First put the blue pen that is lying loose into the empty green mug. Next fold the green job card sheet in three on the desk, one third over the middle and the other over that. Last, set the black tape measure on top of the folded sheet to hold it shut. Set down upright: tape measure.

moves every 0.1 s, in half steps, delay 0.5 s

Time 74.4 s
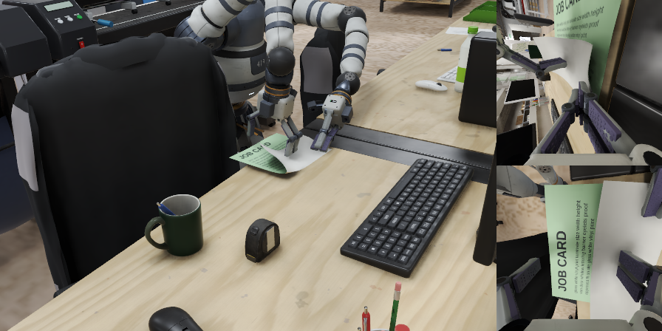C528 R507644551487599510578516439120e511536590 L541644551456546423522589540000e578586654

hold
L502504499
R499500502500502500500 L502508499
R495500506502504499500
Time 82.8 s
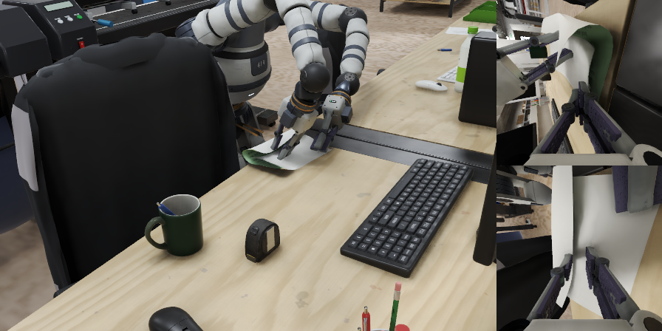C528 R515642545466590529568544441023e518552581 L541644551456545422522589539000e579587654

hold
hold
hold
hold
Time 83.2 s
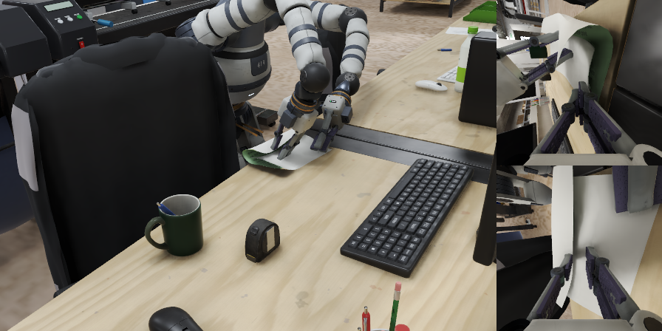C528 R515642545466590529568544441023e518552581 L541644551456545422522589539000e579587654

R496506499500500500540
R486502508497500497540
R476498518496502493540
R466498525493502492540e481454520
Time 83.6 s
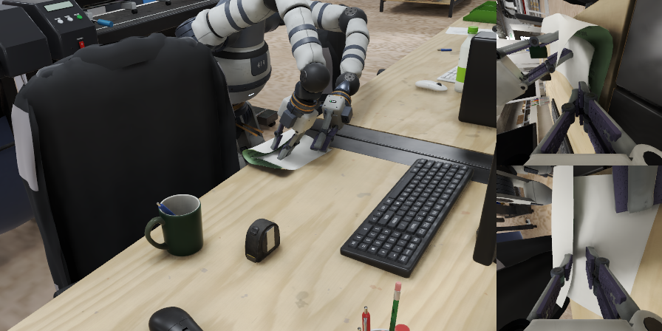C528 R515642545466590529568544441023e518552581 L541644551456545422522589539000e579587654

R462504528491500490540e473450514
R463518530485500486540
R463528530484500480540
R471534523477500473529
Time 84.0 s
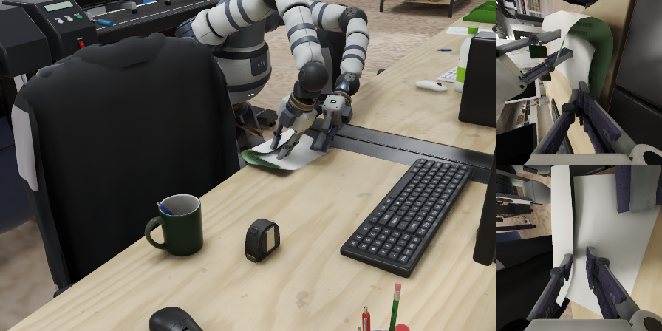C528 R513641546469591527569541441033e517549583 L541644551456545422522589539000e579586654

R486534510471500467500
R495530504468500464500
R496532501468500464500
R498532499469500466500
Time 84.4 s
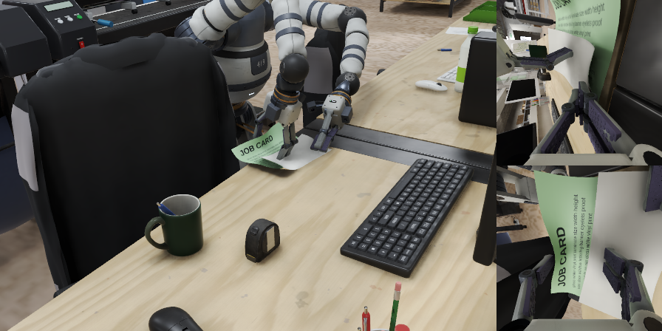C528 R507642551476595520572531438095e513541585 L541644551456545422522589539000e579586654

R499530498469500467500
R502520499481502479500
R500512500
R502506499500500500500
